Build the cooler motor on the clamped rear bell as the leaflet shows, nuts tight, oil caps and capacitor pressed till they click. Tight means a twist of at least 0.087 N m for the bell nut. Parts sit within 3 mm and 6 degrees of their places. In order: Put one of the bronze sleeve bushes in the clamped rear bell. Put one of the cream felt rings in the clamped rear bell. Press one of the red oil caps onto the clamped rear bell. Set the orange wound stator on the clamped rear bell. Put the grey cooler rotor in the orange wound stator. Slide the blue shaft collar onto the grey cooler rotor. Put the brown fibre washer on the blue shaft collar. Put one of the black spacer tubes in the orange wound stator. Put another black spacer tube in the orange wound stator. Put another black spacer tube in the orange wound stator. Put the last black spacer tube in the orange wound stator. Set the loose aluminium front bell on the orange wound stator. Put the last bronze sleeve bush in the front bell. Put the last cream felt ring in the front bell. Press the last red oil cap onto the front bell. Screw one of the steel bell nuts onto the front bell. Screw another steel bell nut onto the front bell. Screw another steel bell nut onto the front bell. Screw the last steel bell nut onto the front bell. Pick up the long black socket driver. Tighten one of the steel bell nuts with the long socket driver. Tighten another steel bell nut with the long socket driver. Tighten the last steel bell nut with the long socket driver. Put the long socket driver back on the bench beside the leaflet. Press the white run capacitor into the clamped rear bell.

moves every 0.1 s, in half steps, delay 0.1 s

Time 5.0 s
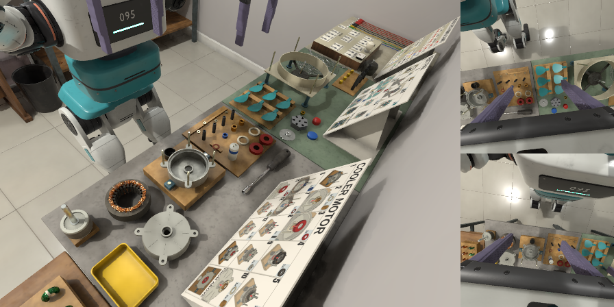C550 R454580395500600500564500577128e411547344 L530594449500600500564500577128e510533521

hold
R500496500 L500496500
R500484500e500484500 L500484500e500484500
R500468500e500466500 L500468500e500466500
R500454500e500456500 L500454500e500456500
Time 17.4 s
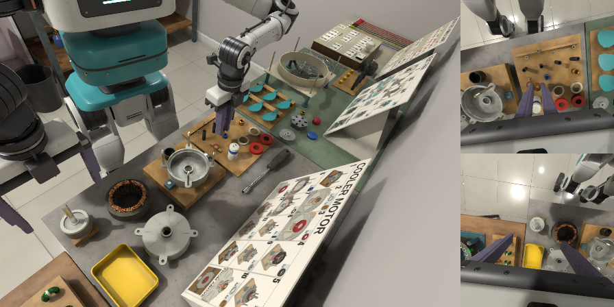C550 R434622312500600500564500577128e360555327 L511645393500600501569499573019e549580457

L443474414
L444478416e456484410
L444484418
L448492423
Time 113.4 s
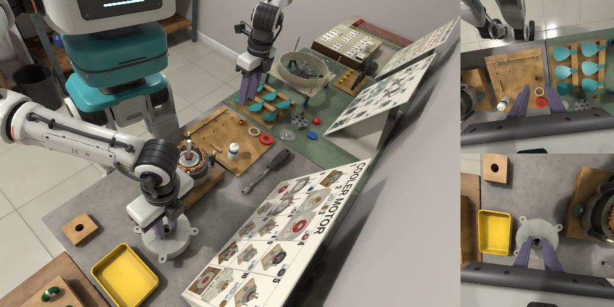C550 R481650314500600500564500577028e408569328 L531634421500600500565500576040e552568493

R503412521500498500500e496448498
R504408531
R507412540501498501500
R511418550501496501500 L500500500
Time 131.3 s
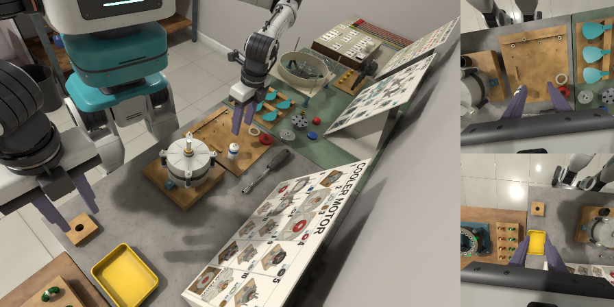C550 R446614302500600500569500572040e375553325 L529644399500600499565501576054e553572468

L556550555
L548542546
L535532533
L523520522
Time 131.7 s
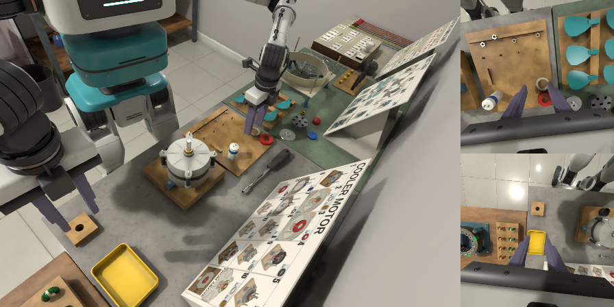C550 R446614302500600500569500572040e375553325 L541654410500600499565501576054e553575483

L512510510
hold
hold
hold
L497502500
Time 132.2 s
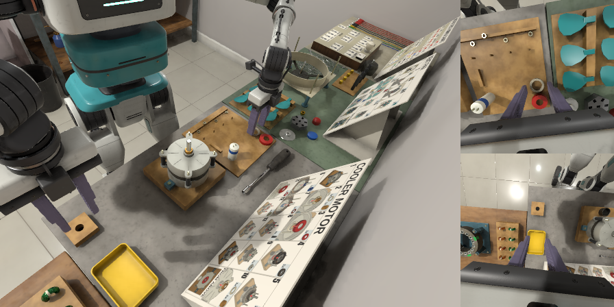C550 R446614302500600500569500572040e375553325 L543656412500600500565500576054e552576486

L496506501
L499518501503500500500
L500524500
L500518500500500500500e500500494
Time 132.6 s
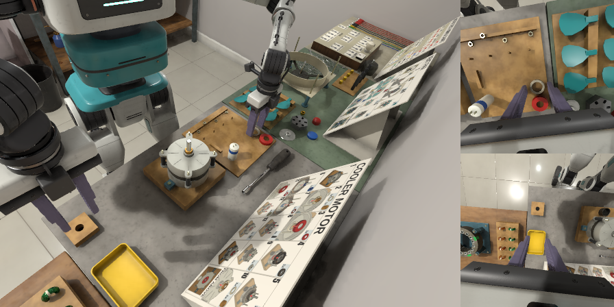C550 R446614302500600500569500572040e375553325 L543658412500600500565500576054e552576485

hold
L500500500
hold
L500500500500500500479
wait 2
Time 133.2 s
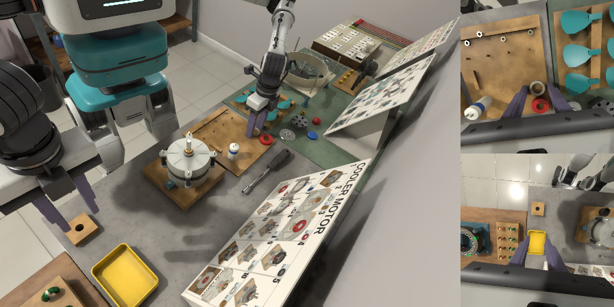C550 R446614302500600500569500572040e375553325 L543660412500600500565500576054e552576484

hold
hold
hold
L500492500
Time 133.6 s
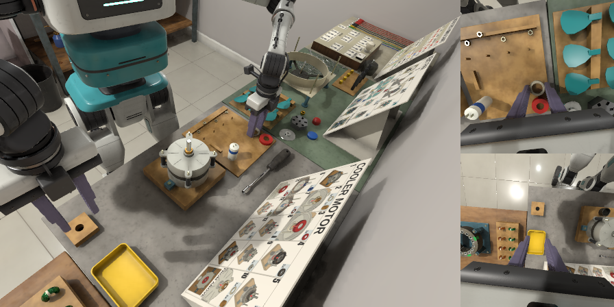C550 R446614302500600500569500572040e375553325 L543660412500600500565500576040e552576484

L500476500
L492456491500500500490
L476440476
L456436459
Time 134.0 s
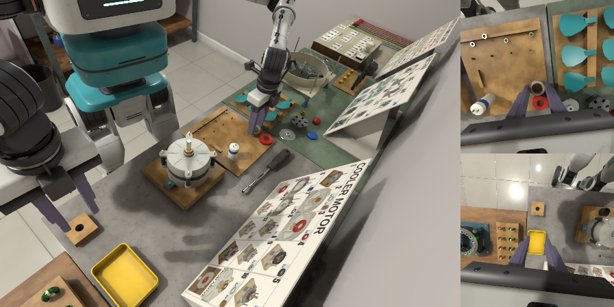C550 R446614302500600500569500572040e375553325 L542657412500600500565500576041e553575485

L440440444
L431446433e499484414
L429448432
L429448432
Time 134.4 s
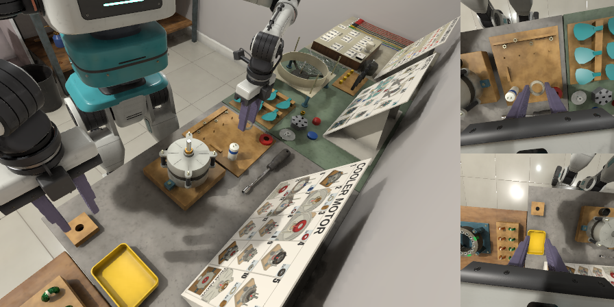C550 R446614302500600500569500572040e375553325 L530642400500600500565499576040e553572471

L429448432
L429450432
L429450432
L429448432e463470412
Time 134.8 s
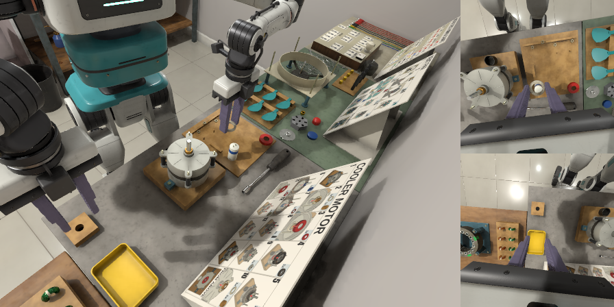C550 R446614302500600500569500572040e375553325 L516632387500600501565499576040e549568451

L428448430e455466416
L431454433
L435462435
L444482445
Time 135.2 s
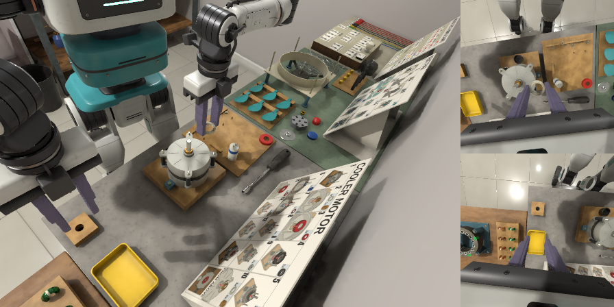C550 R446614302500600500569500572040e375553325 L499619370500600501565499576040e539562431

L459508461
L477532478
L492546491
L500546497
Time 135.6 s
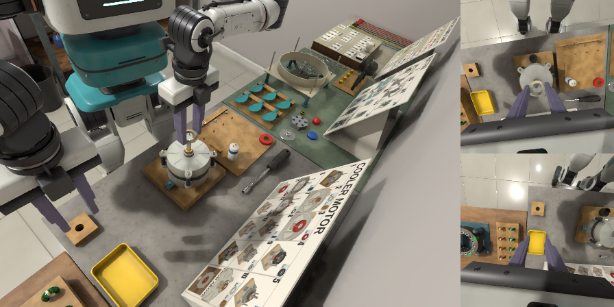C550 R446614302500600500569500572040e375553325 L489620361500600501565499576040e531562422

L500536500
L500520500
L500508500
hold
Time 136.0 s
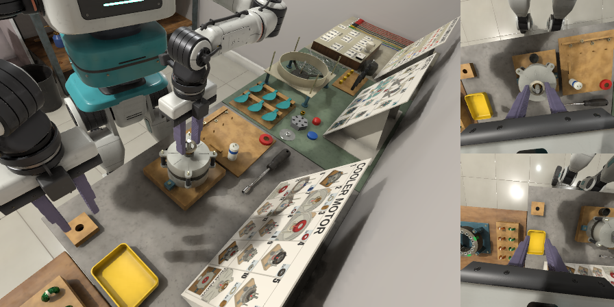C550 R446614302500600500569500572040e375553325 L489627360500600500565500576040e532566422

hold
L501502501
L501504501
L501506501
L500508500
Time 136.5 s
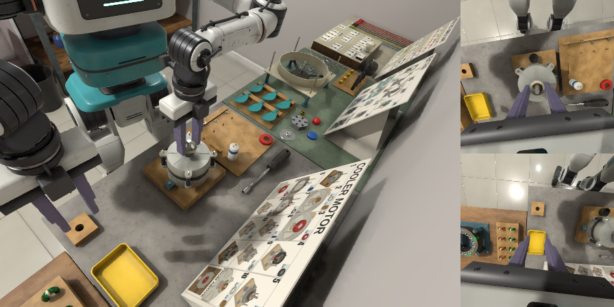C550 R446614302500600500569500572040e375553325 L489628361500600500565500576040e532567422

L500508500
L500508500
L500510500
L500510500
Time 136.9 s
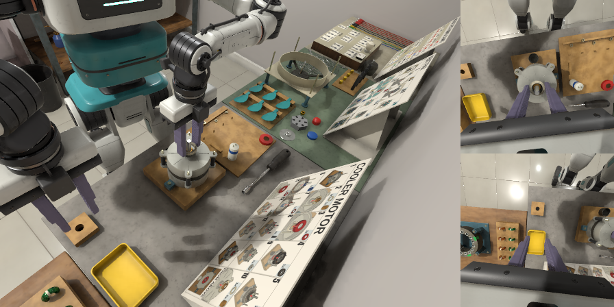C550 R446614302500600500569500572040e375553325 L489630361500600500565500576040e532567422

L500510500e501498501
L500510500
L500510500
L500510500
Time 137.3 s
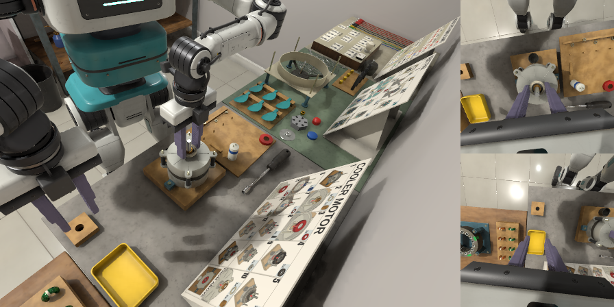C550 R446614302500600500569500572040e375552325 L489632361500600500565500576040e532568422

L500510500
L500510500
L500508500
L500500500
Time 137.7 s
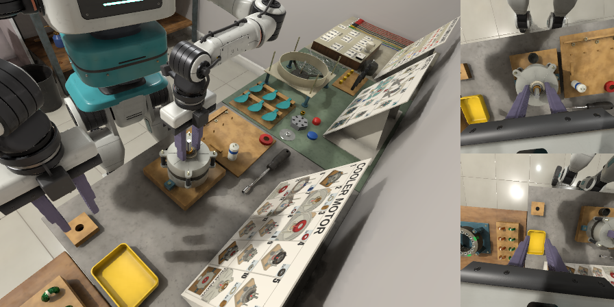C550 R446614302500600500569500572040e375552325 L489634361500600500565500576040e532569422

hold
hold
hold
hold
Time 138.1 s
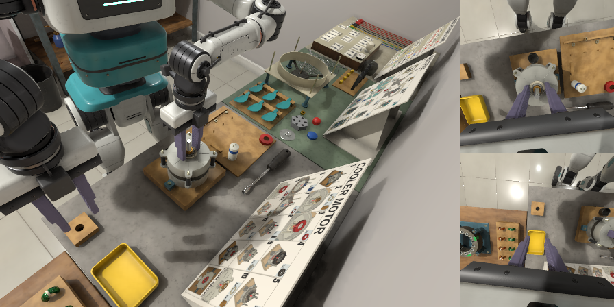C550 R446614302500600500569500572040e375553325 L489634361500600500565500576040e532569422

hold
L500500500500500500514
L500500500500500500509
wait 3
L500486500
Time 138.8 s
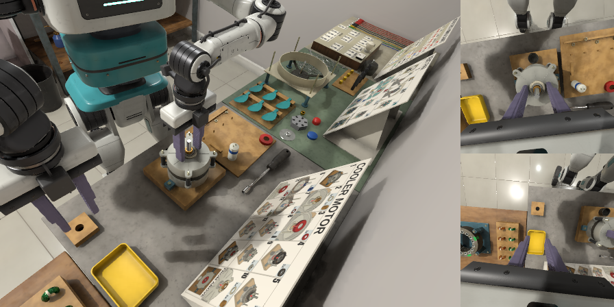C550 R446614302500600500569500572040e375553325 L489634361500600500565500576049e532569422

L500468500
L500446500
L500428500500500500510
L510434507
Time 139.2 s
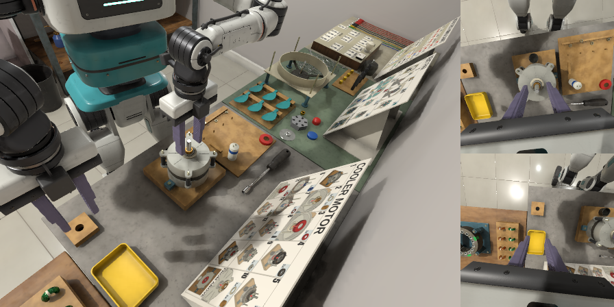C550 R446614302500600500569500572040e375553325 L490625361500600500565500576049e532566422

L525454518
L548484532
L569510545
L578532553e552514572
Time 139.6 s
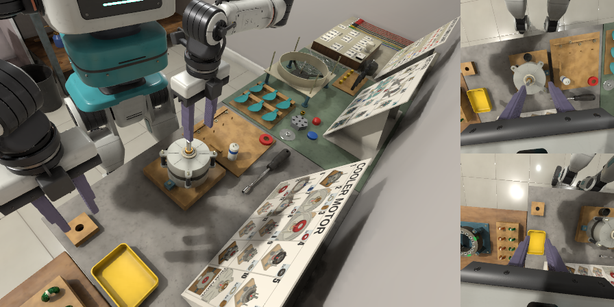C550 R446614302500600500569500572040e375553325 L497618366500600500565500576059e536561427

L580544554
L578550553
L577552551
L577552551
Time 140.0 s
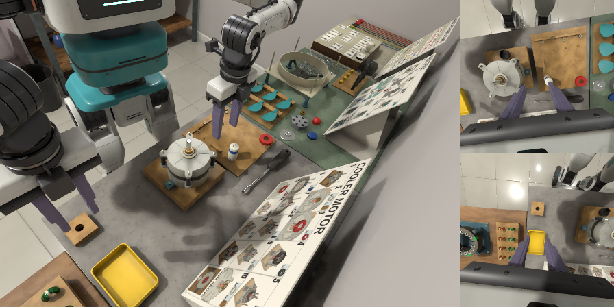C550 R446614302500600500569500572040e375553325 L514627378500600500565500576059e546566443

L576554553
L576554553
L577554551e514512569
L576554550e510512567
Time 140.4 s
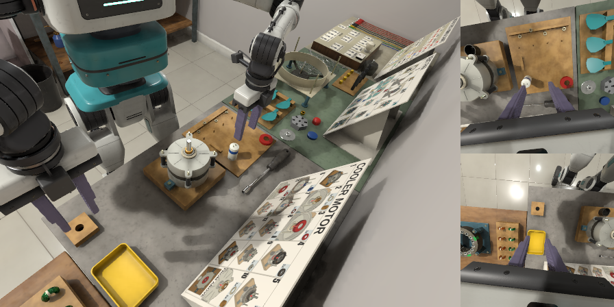C550 R446614302500600500569500572040e375553325 L531639389500600500565500576059e552572460

L576556550e506512560
L567554547
L559546541
L547534530
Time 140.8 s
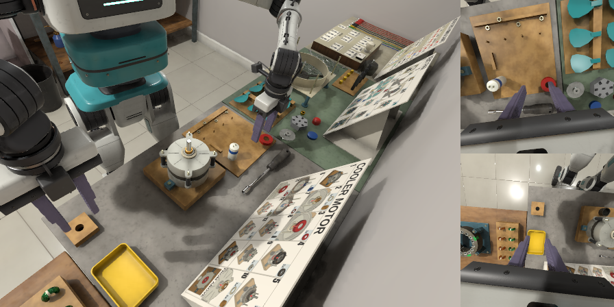C550 R446614302500600500569500572040e375552325 L547651400500600500565500576059e553574473

L530524521
L516514512
hold
hold
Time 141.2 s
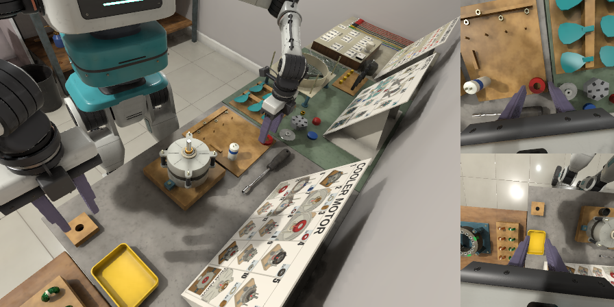C550 R446614302500600500569500572040e375552325 L553656404500600500565500576059e553576478

hold
L499510499
L499520499
L500522497
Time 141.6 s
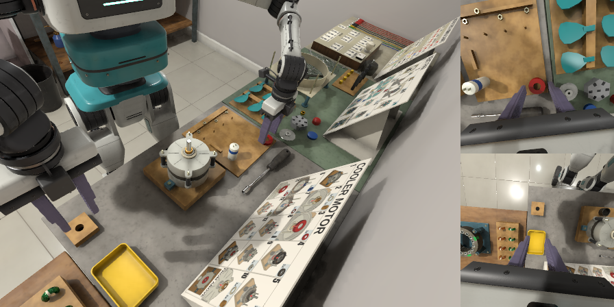C550 R446614302500600500569500572040e375552325 L553657404500600500565500576059e553576478

L501516499
L500510500
hold
L499502499
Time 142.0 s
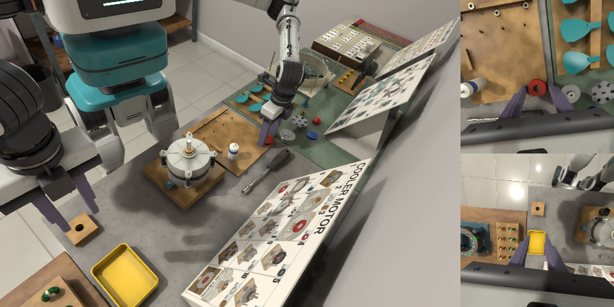C550 R446614302500600500569500572040e375552325 L553660404500600500565500576059e553577477

L499502499499500501460
L500500500499500501460
L501498501500500500460
hold
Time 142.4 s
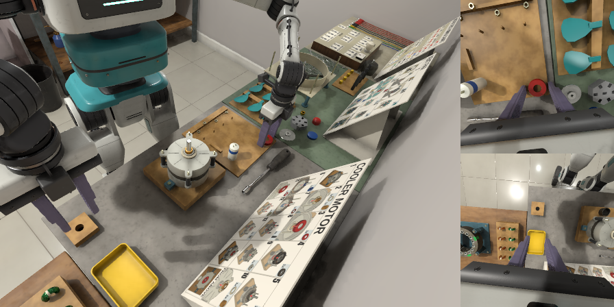C550 R446614302500600500569500572040e375552325 L553660404500600500565501576059e553578477

hold
L499500499500500500460
L499500499500500500490
L500496500500500500490
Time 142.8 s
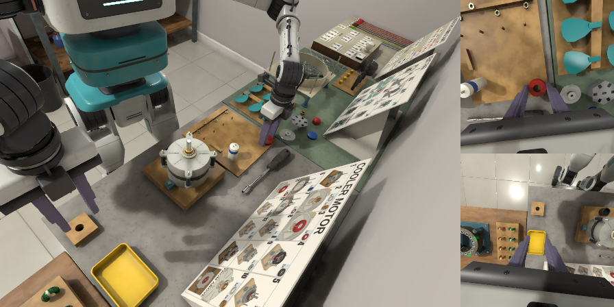C550 R446614302500600500569500572040e375552325 L553660404500600500565500576047e553578477

L499490499500500500490
L490472493
L475454485
L453446470
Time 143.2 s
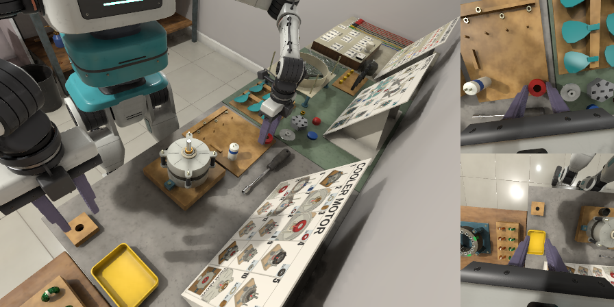C550 R446614302500600500569500572040e375552325 L551656402500600500565500576047e553577477

L435444456e501484453
L427446450e498480442
L423450449
L422450447
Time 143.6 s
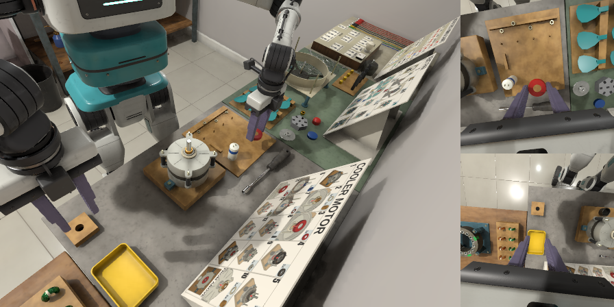C550 R446614302500600500569500572040e375552325 L537644393500600500565500576047e553573468

L423450446
L424450447
L423450449e478478428
L423450449e471474424
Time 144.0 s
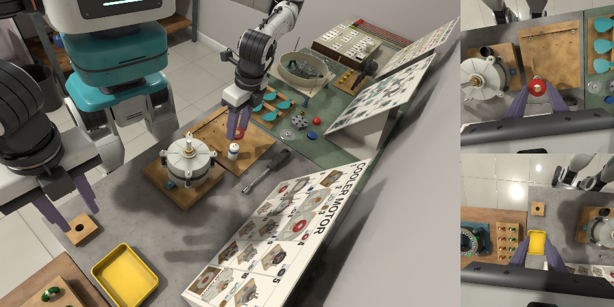C550 R446614302500600500569500572040e375552325 L520633381500600500565500576047e550570452

L422450447e465474423
L422450447e461474425
L424452447e456470432
L428458452e455476436
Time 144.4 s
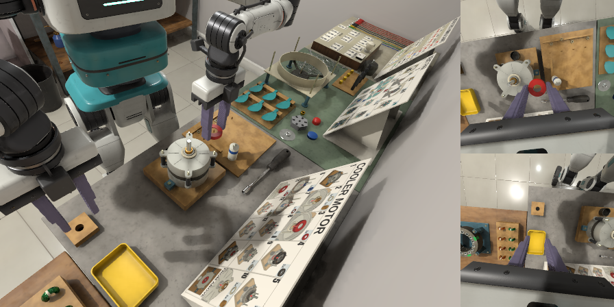C550 R446614302500600500569500572040e375552325 L503622370500600500565500576047e542564435

Re500498500 L437468458
L455496468e468494465
L470524479e478506476
L486538488
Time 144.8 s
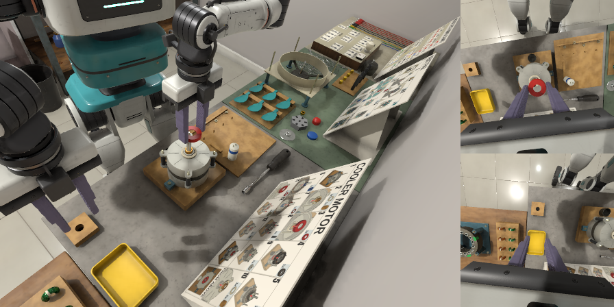C550 R446614302500600500569500572040e375553325 L490618361500600500565500576047e533561423

L496548498
L500544500
L501530499
L500516500
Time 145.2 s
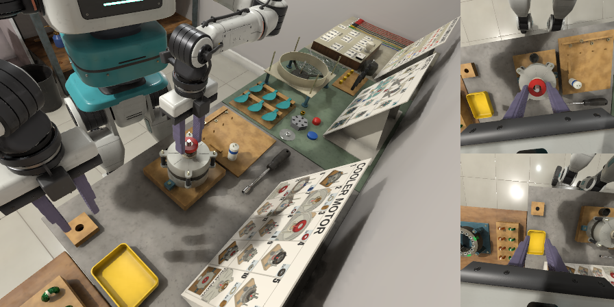C550 R446614302500600500569500572040e375552325 L489627360500600500565500576047e532565422

hold
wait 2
L501502501
L501504501
L501506501
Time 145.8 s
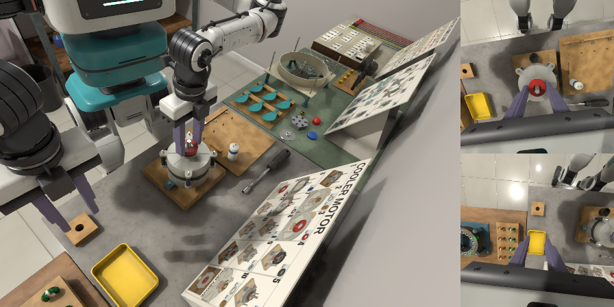C550 R446614302500600500569500572040e375552325 L489628360500600500565500576047e532566422

L500508500
L500510500
L500510500
L500510500
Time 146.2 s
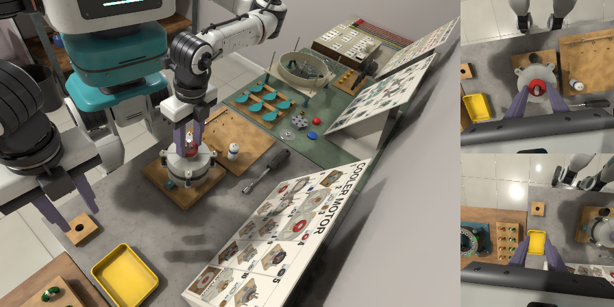C550 R446614302500600500569500572040e375552325 L490630361500600500565500576047e532567423

L500510500
L500510500
L500510500
L500510500
